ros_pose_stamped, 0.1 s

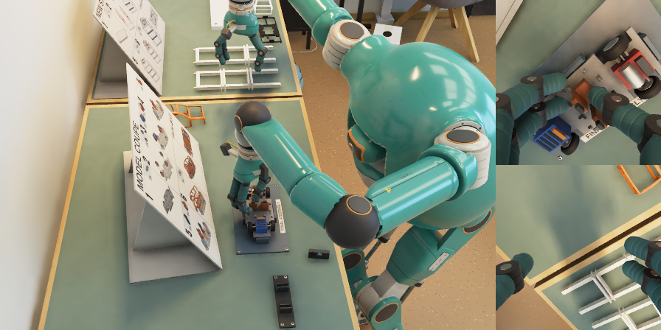R 340 -329 172, 0 0 -100, 67 -74 0, 78, tips 0 -48 145, 12 47 146, -12 47 146. L 462 37 49, 1 0 -100, -90 -43 -1, 18, tips 0 18 146, 12 -18 147, -12 -17 146. Base. Camera 827 895 1002, -28 -68 -67, -93 38 1
right_pose: {position: {x: 0.3404, y: -0.3285, z: 0.1717}, orientation: {x: -0.934, y: -0.357, z: -0.002, w: 0.002}}
right_gripper: {position: 0.0779}
right_thumb: {thumb_x: 0.0000, thumb_y: -0.0481, thumb_z: 0.1452}
right_index: {index_x: 0.0115, index_y: 0.0468, index_z: 0.1463}
right_middle: {middle_x: -0.0115, middle_y: 0.0468, middle_z: 0.1464}
left_pose: {position: {x: 0.4625, y: 0.0370, z: 0.0485}, orientation: {x: -0.846, y: 0.533, z: -0.005, w: 0.002}}
left_gripper: {position: 0.0180}
left_thumb: {thumb_x: 0.0000, thumb_y: 0.0176, thumb_z: 0.1455}
left_index: {index_x: 0.0115, index_y: -0.0183, index_z: 0.1470}
left_middle: {middle_x: -0.0115, middle_y: -0.0167, middle_z: 0.1464}
base: {forward: 0.0000, left: 0.0000, turn_left: 0.000}

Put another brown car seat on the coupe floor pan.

right_pose: {position: {x: 0.3405, y: -0.3285, z: 0.1715}, orientation: {x: -0.934, y: -0.357, z: -0.001, w: 0.002}}
right_thumb: {thumb_x: 0.0000, thumb_y: -0.0487, thumb_z: 0.1450}
right_index: {index_x: 0.0115, index_y: 0.0468, index_z: 0.1462}
right_middle: {middle_x: -0.0115, middle_y: 0.0464, middle_z: 0.1464}
left_pose: {position: {x: 0.4615, y: 0.0374, z: 0.0495}, orientation: {x: -0.850, y: 0.526, z: -0.005, w: 0.002}}
left_gripper: {position: 0.0175}
left_thumb: {thumb_x: 0.0000, thumb_y: 0.0173, thumb_z: 0.1456}
left_index: {index_x: 0.0115, index_y: -0.0187, index_z: 0.1465}
left_middle: {middle_x: -0.0115, middle_y: -0.0164, middle_z: 0.1464}
base: {forward: 0.0001, left: 0.0000, turn_left: 0.000}
